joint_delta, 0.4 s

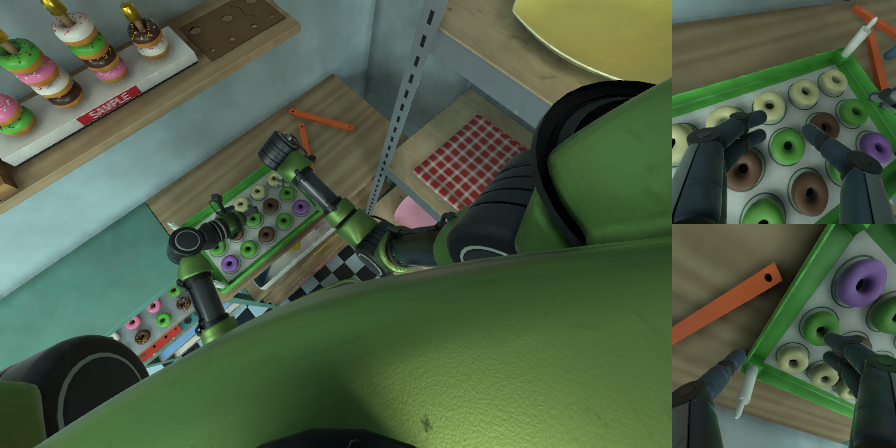R joints -25 10 94 -31 -76 -120, 564 -47 76, 8 10 -99, -85 53 -2, 86, tips 0 -52 146, 12 51 146, -12 51 147. L joints 6 -16 113 56 -77 58, 484 136 82, 62 -19 -76, -17 -98 11, 37, tips 0 28 145, 12 -27 147, -12 -27 146. Torso joints 690. Base. Camera 82 -19 848, 31 -12 -94, -37 -93 0

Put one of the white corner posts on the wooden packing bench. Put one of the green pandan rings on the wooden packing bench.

R369514477455426557501t500500499i500500500m500500500 L759452458622430184500t500500500i500500500m500500500 B500500500
